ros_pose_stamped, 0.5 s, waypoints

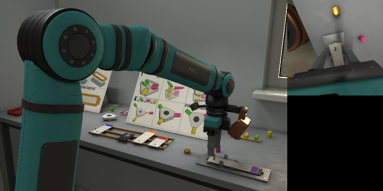R 690 24 55, 0 0 -100, 95 31 0, 58. Camera -53 -457 455, 64 73 -24, 75 -66 0
pose: {position: {x: 0.6903, y: 0.0238, z: 0.0553}, orientation: {x: -0.589, y: -0.808, z: 0.002, w: 0.001}}
gripper: {position: 0.0584}

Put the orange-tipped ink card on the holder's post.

pose: {position: {x: 0.6637, y: 0.1143, z: 0.0853}, orientation: {x: -0.363, y: -0.932, z: 0.003, w: -0.001}}
